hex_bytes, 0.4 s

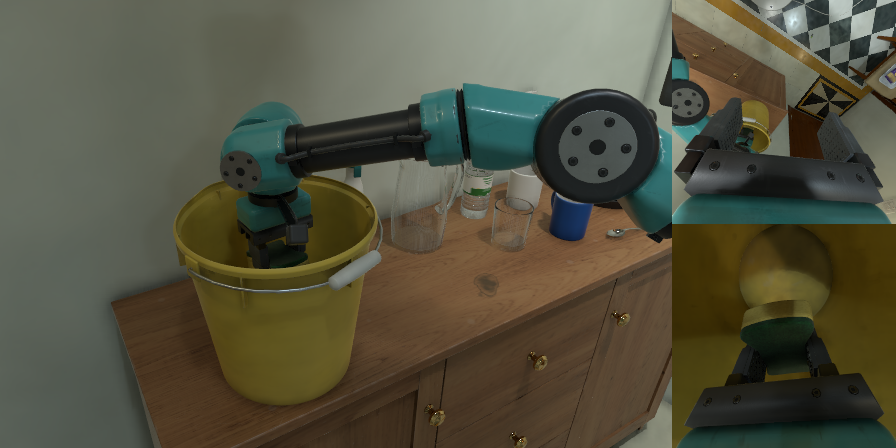R -88 440 671, 1 100 -1, -83 0 -55, 47. L 184 56 248, 0 100 0, -65 0 -76, 94. Camera 621, 0 49 87, 100 1 0

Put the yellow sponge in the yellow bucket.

8007FEABA80684280087C800800800800800800000
